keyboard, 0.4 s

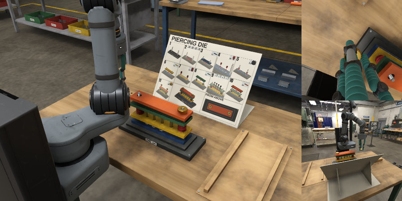R -152 523 972, -1 100 2, 78 -1 63, 32. Base. Camera 686, -2 53 85, 100 3 0

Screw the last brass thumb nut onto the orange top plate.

> d64 r25 s53 q26 x8
